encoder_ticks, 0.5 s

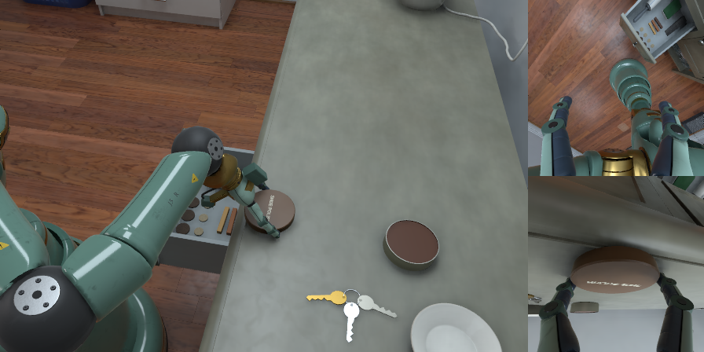R joints 33 84 -31 121 52 -72 -26, 404 -361 433, 52 -24 -82, 42 91 0, 76, tips 0 -45 97, 0 43 97. L joints 135 57 -84 119 -51 111 -19, 277 172 651, 0 0 -100, 0 -100 0, 83, tips 0 50 96, 0 -49 97. Torso joints 304. Camera 153 -690 978, 39 54 -75, 82 -57 2
2428,3001,1690,3422,2638,1230,1753,76,0,-45,97,0,43,97,3587,2698,1088,3407,1468,3309,1830,83,0,50,96,0,-49,97,304

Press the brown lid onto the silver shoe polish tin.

2457,3004,1710,3411,2676,1204,1721,59,0,-22,98,0,11,97,3587,2698,1088,3407,1468,3309,1830,83,0,50,96,0,-49,97,304
